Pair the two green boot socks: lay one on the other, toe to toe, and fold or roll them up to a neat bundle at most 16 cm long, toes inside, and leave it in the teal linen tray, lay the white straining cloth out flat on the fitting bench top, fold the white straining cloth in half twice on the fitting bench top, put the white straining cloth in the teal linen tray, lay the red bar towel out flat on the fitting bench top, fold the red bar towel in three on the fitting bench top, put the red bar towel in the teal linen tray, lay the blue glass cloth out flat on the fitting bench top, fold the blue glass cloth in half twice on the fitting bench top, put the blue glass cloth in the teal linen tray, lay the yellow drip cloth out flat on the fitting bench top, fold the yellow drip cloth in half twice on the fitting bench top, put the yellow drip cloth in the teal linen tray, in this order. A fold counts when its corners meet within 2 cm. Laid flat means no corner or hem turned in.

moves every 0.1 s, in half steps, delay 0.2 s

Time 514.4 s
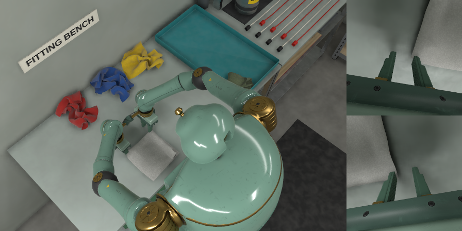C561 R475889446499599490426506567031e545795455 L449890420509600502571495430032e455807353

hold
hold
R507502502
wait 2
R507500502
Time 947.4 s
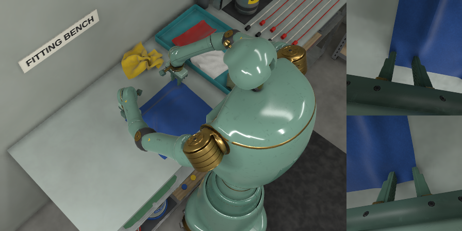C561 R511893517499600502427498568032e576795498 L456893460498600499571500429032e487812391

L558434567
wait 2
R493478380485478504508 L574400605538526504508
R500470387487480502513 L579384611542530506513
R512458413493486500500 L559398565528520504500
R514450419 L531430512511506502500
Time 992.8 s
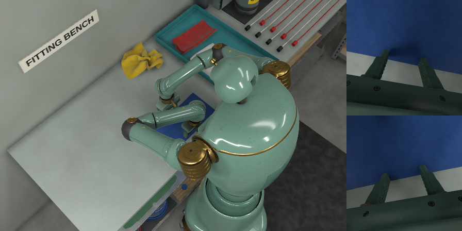C561 R504891466510599489431499427060e565820501 L526891443493600504570502571059e473819405

R502508493 L506512495
R502508493 L505510494500502500500
R502508493 L506512495e494520479
R503508490500496500500 L508512497
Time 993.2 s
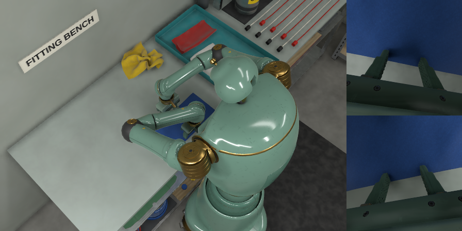C561 R504893466510599489431499427060e565821501 L526892443493600504570502571059e473820404

R504498492500498500500 L503498498500500500500
L503498498
hold
hold
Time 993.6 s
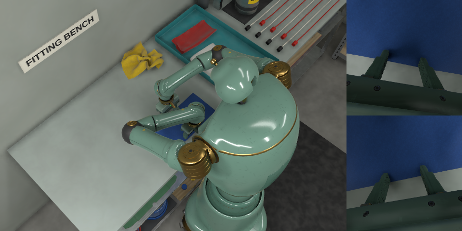C561 R504893466511599489431500428060e565821500 L526893443494600504571501570059e473821403

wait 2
L506502498498500501500
R506498491501496502500 L508504497
R506500491 L506506498
L505506496
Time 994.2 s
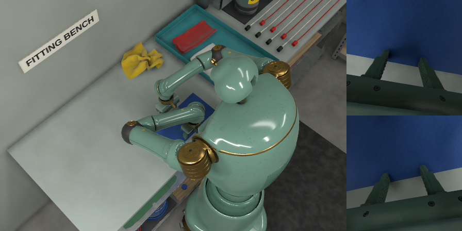C561 R504893466511599489431500428060e565821500 L526893443494600504571501570059e472821403

R506502491 L505506496
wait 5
R506502491500498500497
hold
hold
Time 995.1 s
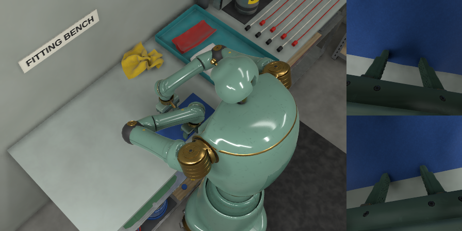C561 R504893466510599490431500427060e565821500 L526893443494600504571502570059e473822403

R506502491500496500497
hold
L505508496
R507500490500498500497
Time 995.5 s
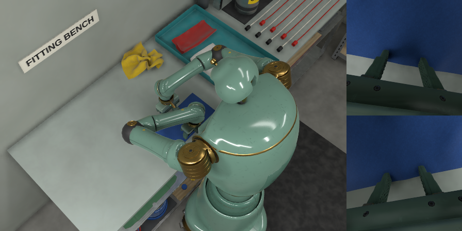C561 R504893466510599490431500427054e565821500 L526893443494600504571502570059e473822403

L505506496
R506502491500496500497
hold
hold
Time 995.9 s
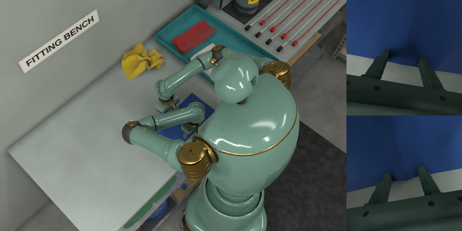C561 R504893466510599490431500427051e565821500 L526893443494600504571502570059e473822403

hold
R506502491500498500497
hold
R506502491500496500497
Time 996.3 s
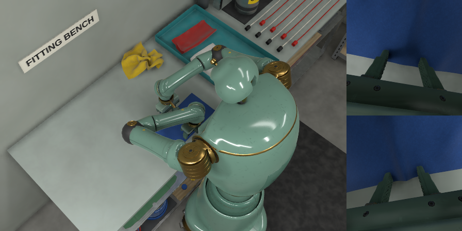C561 R504893466511599490431500427046e565821500 L526893443494600504571502570059e473822403

hold
L506508498
hold
R506502491500498503497 L505506496
hold
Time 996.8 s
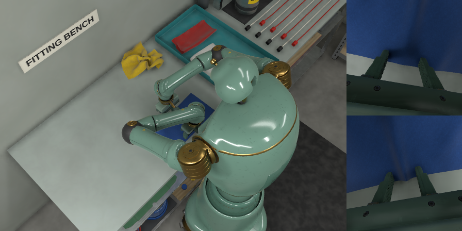C561 R504893466511599490431500427043e565821500 L527893443494600504571502570059e473822403

hold
R506502491500496500500
R506502491500496500497
hold
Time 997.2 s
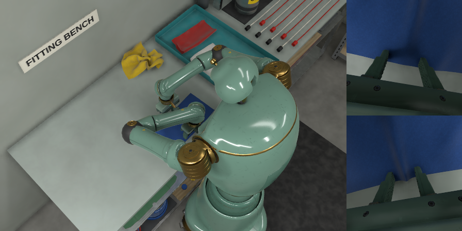C561 R504893466510599490431499427040e565821501 L526893443494600504571502570059e473822403

R506502491500498500497
hold
hold
hold
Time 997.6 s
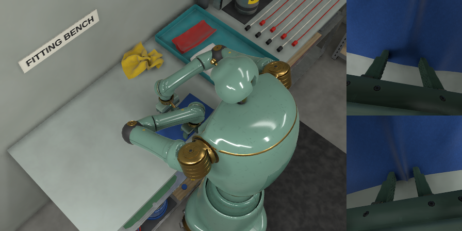C561 R504893466511599490431500427034e565821500 L526893443494600504571502570059e473822403

R506502491498496501497 L505508496498500501497
hold
R506502491500498500497 L506506498500500500497
hold
hold
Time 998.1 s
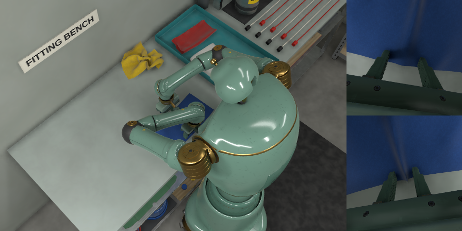C561 R504893466510599489431499427029e565821500 L526893443494600504571502570054e473821403

hold
R506502491500496503497 L505508496498500501497
hold
R504502489500496500497 L506506495498500501497
hold
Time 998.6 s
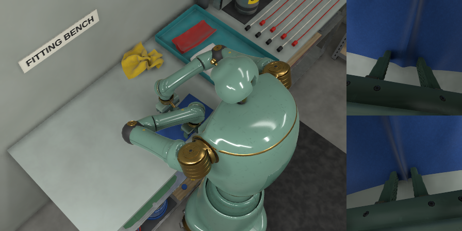C561 R504893466510599490431499427026e565821501 L526893443494600504571502570051e473822403

hold
hold
R506502491498498501497 L505508496500500500497
hold
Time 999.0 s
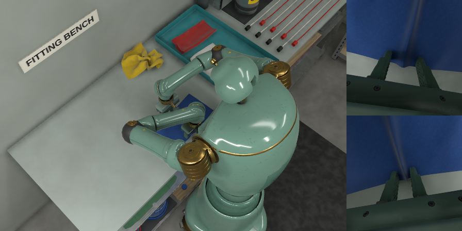C561 R504893466511599490431500427023e565821500 L527893443493600504571502570048e473821403

R506502491501496502497
R506502491501496502490 L506506498
hold
R504500489498498501509
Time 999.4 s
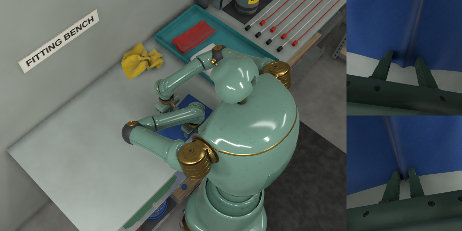C561 R504893466510599490431500427018e565821500 L527893443494600504571501570045e473822403

hold
hold
R506502491
hold
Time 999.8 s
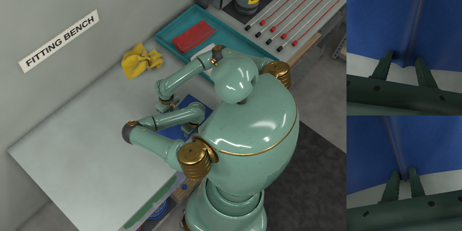C561 R504893466510599490431499427020e565821501 L527893443494600504571502570045e473822403

L505508496
hold
L505506496
hold
hold
hold
hold
R506504491
L506508498
R506502491
R506502491500496500500 L505506496
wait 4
